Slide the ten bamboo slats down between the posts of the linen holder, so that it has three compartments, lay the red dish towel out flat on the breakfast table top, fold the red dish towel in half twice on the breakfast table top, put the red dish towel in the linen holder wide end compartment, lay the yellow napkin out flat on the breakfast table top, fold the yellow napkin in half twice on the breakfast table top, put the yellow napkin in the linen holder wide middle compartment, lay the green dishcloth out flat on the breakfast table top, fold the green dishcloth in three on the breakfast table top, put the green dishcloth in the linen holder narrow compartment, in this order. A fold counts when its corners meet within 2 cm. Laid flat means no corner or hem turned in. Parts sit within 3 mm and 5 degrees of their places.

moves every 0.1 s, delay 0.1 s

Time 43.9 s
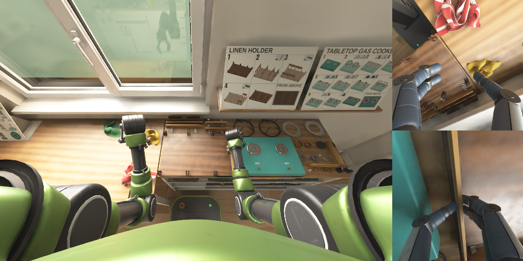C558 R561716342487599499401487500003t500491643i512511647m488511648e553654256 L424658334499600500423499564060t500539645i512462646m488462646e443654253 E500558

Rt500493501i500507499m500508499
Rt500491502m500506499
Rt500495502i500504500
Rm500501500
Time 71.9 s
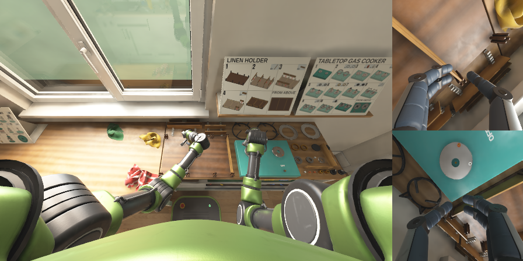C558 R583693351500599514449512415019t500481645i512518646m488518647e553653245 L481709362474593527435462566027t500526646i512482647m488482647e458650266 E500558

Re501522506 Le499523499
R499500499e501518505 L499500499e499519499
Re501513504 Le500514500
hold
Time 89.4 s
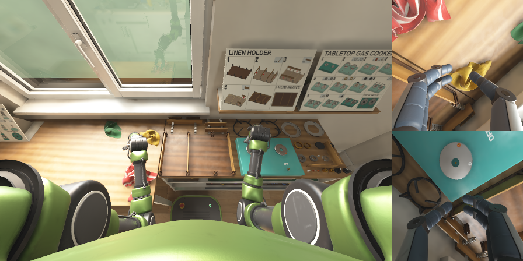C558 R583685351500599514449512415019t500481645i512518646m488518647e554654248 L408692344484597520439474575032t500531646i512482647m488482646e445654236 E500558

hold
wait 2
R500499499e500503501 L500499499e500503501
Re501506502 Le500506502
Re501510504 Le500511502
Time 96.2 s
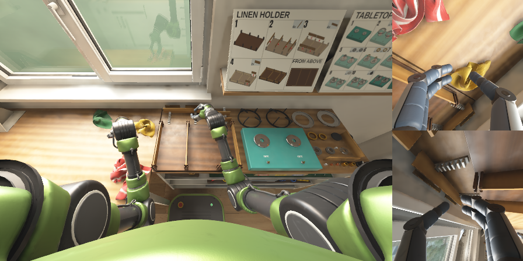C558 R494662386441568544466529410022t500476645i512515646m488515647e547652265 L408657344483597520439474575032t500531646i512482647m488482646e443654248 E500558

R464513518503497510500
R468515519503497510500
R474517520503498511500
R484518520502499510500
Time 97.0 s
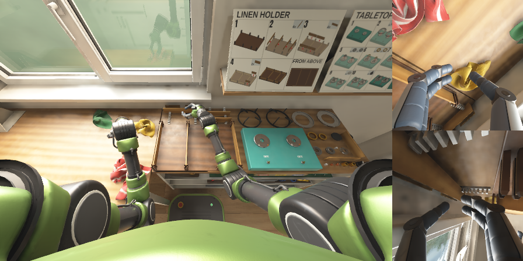C558 R480672397427553543465526410022t500476645i512515646m488515647e543649275 L408657343483597520439474575032t500531646i512482647m488482646e443654248 E500558

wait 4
R501499499
hold
hold
R500503502500500504500
R500506506500500508500
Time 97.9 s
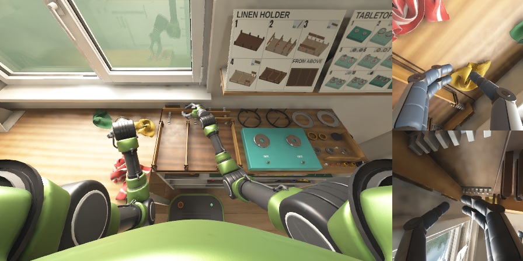C558 R480672398427553544465526410022t500476645i512515646m488515647e543649276 L408657343483597520439474575032t500531646i512482647m488482646e443654248 E500558

R500508509500500511500
R501507511500500512500
R501506514500500510500
R501505516501501507500
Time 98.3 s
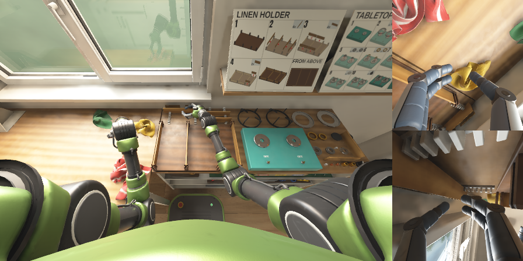C558 R479674401422545543463522410022t500476645i512515646m488515647e543648278 L408657343483597520439474575032t500531646i512482647m488482646e443654248 E500558

R501505515501502502500
R502504513501502498500
R502503509501502496500
R501502507501502496500
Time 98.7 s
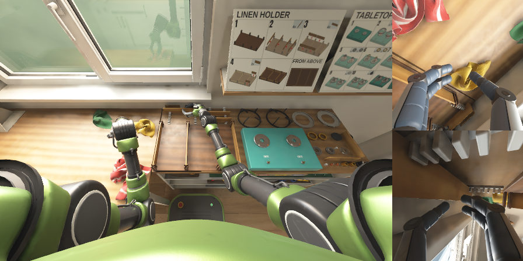C558 R480676405421542545461521411022t500476645i512515646m488515647e542646282 L408657343483597520439474575032t500531646i512482647m488482646e443654248 E500558

hold
hold
hold
hold
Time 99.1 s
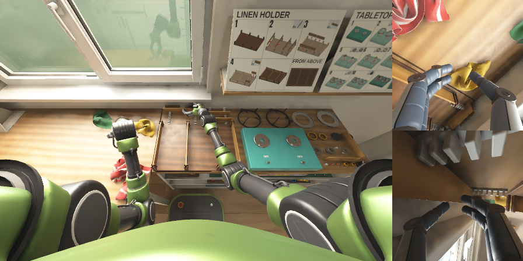C558 R480677407423544546460523411022t500476645i512515646m488515647e542645284 L408657343483597520439474575032t500531646i512482647m488482646e443654248 E500558

hold
R500501500500500497500
R500504501501501494500
R500507501501501491500
R500509500502502490500
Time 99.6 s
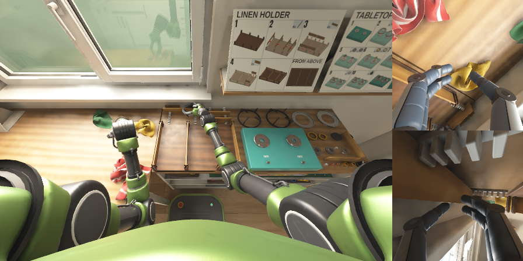C558 R480677407424546546460524411022t500476645i512515646m488515647e541645284 L408657343483597520439474575032t500531646i512482647m488482646e443654248 E500558

R500509500501502490500
R500509500501501492500
R500509500500501494500
R500508500
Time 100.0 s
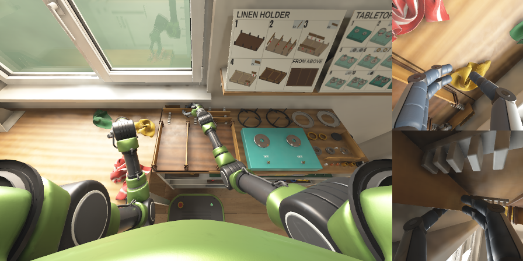C558 R480680408430553548462529412022t500476645i512515646m488515647e540645284 L408657343483597520439474575032t500531646i512482647m488482646e443654248 E500558

R500505500500500498500
hold
hold
hold
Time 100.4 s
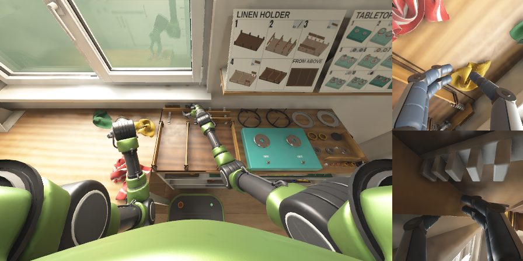C558 R480683408432555548463530412022t500476645i512515646m488515647e540645285 L408657343483597520439474575032t500531646i512482647m488482646e443654248 E500558

hold
Rt500510500i500481491m500482491
Rm500481491
Ri500484491m500483491
Rt500505499i500488491m500486490
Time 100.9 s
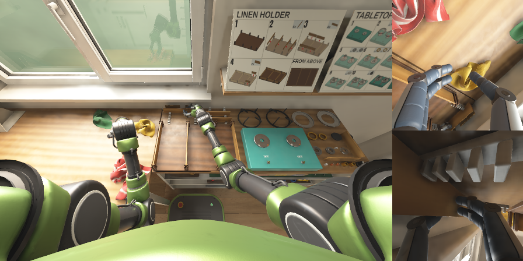C558 R480683408432555548463531412003t500482646i512502641m488503641e540645285 L408657343483597520439474575032t500531646i512482647m488482646e443654248 E500558

Rt500510498i500484489m500483488
Rt500515497i500483488m500483488
R501499500t500520495i500484488m500484488
Rt500524492i500484488m500484488
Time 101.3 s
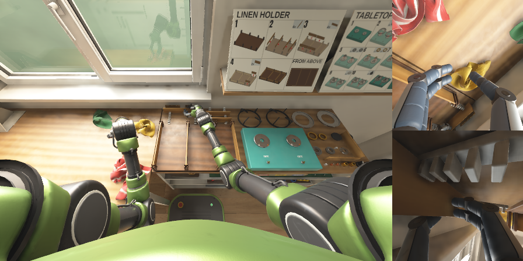C558 R479683408432555548463530412001t500480647i512498638m488499638e540645285 L408657343483597520439474575032t500531646i512482647m488482646e443654248 E500558

Rt500527488i500484488m500484488
hold
hold
hold
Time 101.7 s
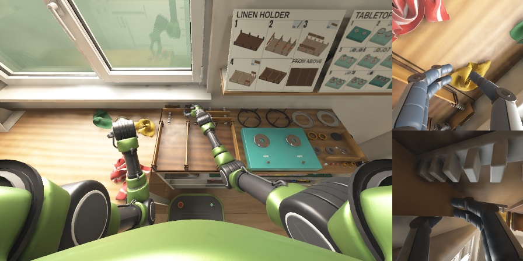C558 R479683408432555547464530412000t500482647i512498637m488499637e540645285 L408657344483597520439474575032t500531646i512482647m488482646e443654248 E500558

R502496501
R503494500
R503491500
R503488499
R502487499
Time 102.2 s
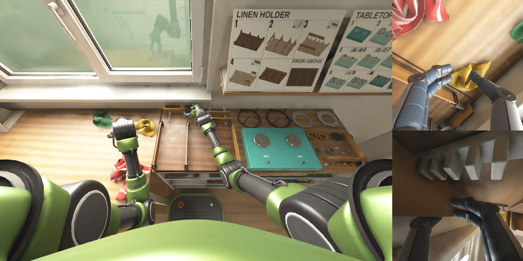C558 R479682407432556547464530412000t500482647i512498637m488499637e540645285 L408657344483597520439474575032t500531646i512482647m488482646e443654248 E500558

R502486499
R502488499
R502490499
hold
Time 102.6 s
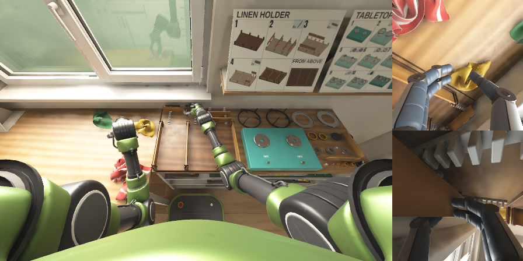C558 R479679407432555548464531412000t500482647i512498637m488498637e540645284 L408657343483597520439474575032t500531646i512482647m488482646e443654248 E500558

R501496498
hold
hold
hold
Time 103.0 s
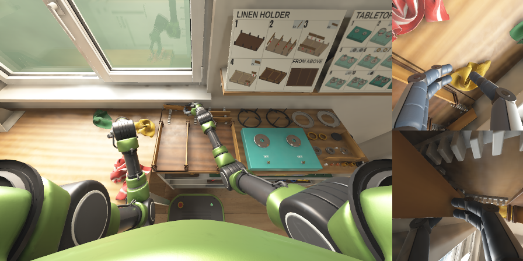C558 R480677407432555548463531412000t500482647i512498637m488498637e540645283 L408657343483597520439474575032t500531646i512482647m488482646e443654248 E500558

hold
hold
hold
hold
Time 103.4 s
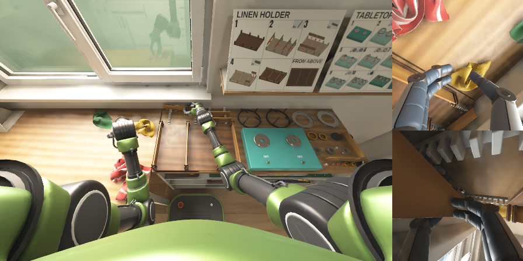C558 R480677407432555548463531412000t500482647i512498637m488498637e540645283 L408657343483597520439474575032t500531646i512482647m488482646e443654248 E500558

hold
R500499495
R500499490
R500497483
R500494478
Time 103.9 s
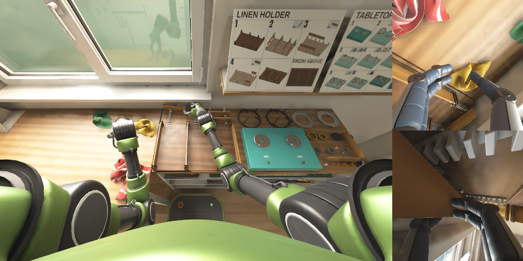C558 R480677405432555548463530412000t500482647i512498637m488498637e540646282 L408657343483597520439474575032t500531646i512482647m488482646e443654248 E500558

R500488477
R500483478
R500478482
R500476485
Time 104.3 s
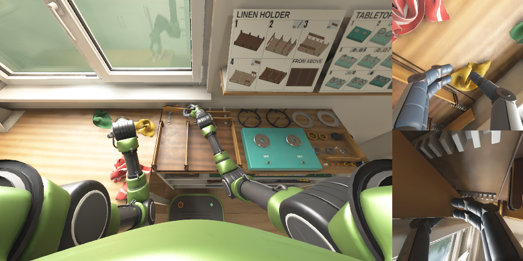C558 R480674399432555548463531412000t500482647i512498637m488498637e542648276 L408657343483597520439474575032t500531646i512482647m488482646e443654248 E500558

R500474487
R500474488
R501477489
R501482490
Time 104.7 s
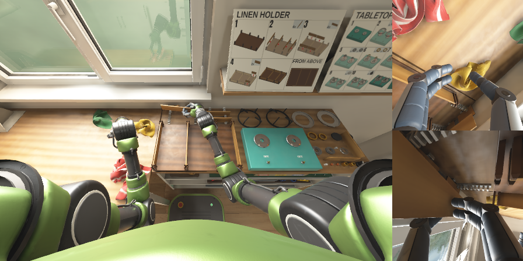C558 R479666395432555548463531412000t500482647i512498637m488498637e543650273 L408657343483597520439474575032t500531646i512482647m488482646e443654248 E500558

R501488493
R501493496
hold
hold
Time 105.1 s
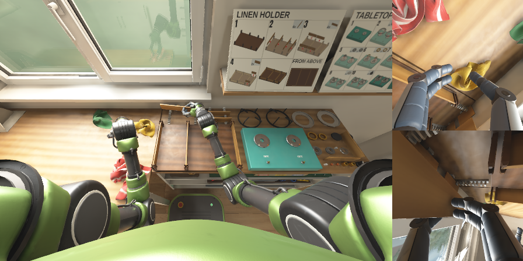C558 R480663393432555548463531412000t500482647i512498637m488498637e543650271 L408657343483597520439474575032t500531646i512482647m488482646e443654248 E500558

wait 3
R500495499e500497500 L500496499e500497501
R500488499e500490500 L500489499e500490501
R500479499e500481500 L500480499e500481502
R501471499e500475501 L501471499e499475503
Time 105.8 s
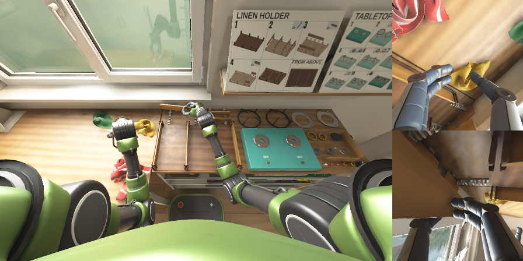C558 R480662393432555548463531412000t500482647i512498637m488498637e543651271 L408657343483597520439474575032t500531646i512482647m488482646e443655248 E500558

R501465499e500472501 L501465499e499472505
R501466499e500471501 L501466499e499472504
R501468499e500471501 L501469499e499472502
R500472499e500472500 L500471499e500472501
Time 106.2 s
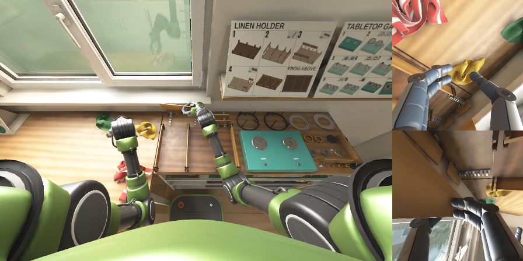C558 R480661393432555548463531412000t500482647i512498637m488498637e543651272 L408655344483597520439474575032t500531646i512482647m488482646e443655249 E500558

R500471499e500472500 L500471499e500472501
R500472499e500472500 L500471499e500472501
R501471499e500472500 L501471499e500472501
R501471499e500472500 L501472499e500472501
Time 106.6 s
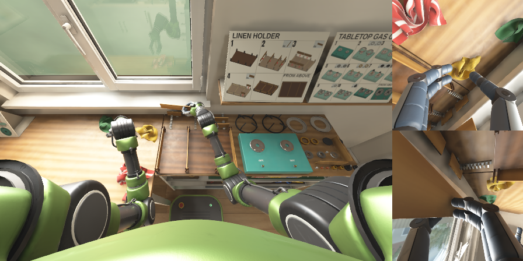C558 R480661393432555548463531412000t500482647i512498637m488498637e543651272 L408655343483597520439474575032t500531646i512482647m488482646e443655249 E500558

R501472499e500472500 L501473499e500472500
R501476499e500472500 L501477499e501472497
R501484499e500478499 L500484499e501478496
hold
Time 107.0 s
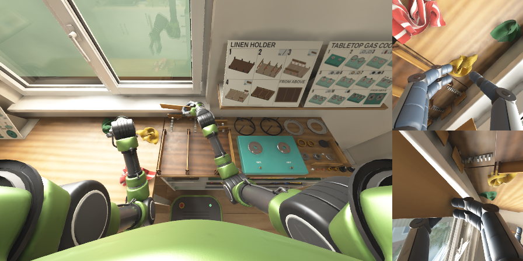C558 R480661393432555548463531412000t500482647i512498637m488498637e543651272 L408656344483597520439474575032t500531646i512482647m488482646e443655249 E500558

hold
L501498499
R500498499 L501498499
hold
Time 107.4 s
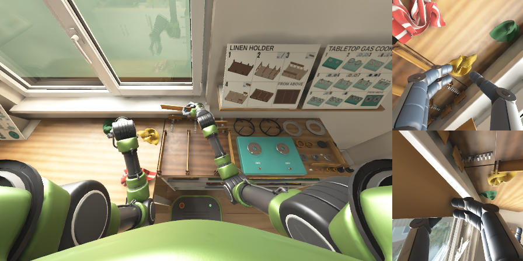C558 R480663393432555548463531412000t500482647i512498637m488498637e543650271 L408657344483597520439474575032t500531646i512482647m488482646e443654248 E500558

hold
R504501494500503500500
R508504489500507501500
R514508481500512501500
R518510475499515501500
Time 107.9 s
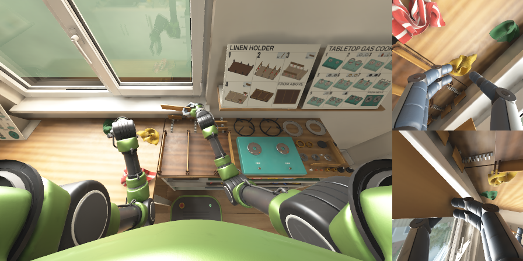C558 R481663392433555550461530413000t500482647i512498637m488498637e544651270 L408657343483597520439474575032t500531646i512482647m488482646e443654248 E500558

R521511473499518501500
R522512473499519501500
R522512473500520501500
R523511472500520501500
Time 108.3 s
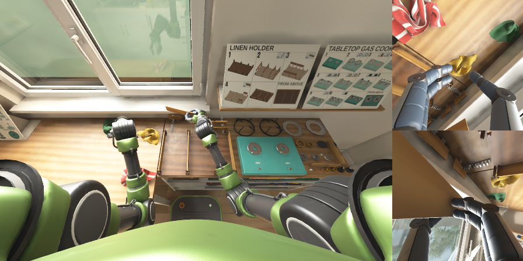C558 R487667385442555560446529421000t500482647i512498637m488498637e547653260 L408657344483597520439474575032t500531646i512482647m488482646e443654248 E500558

R523510472500520502500
R523510472499520502500
R522511472499520501500
R521512472499520501500
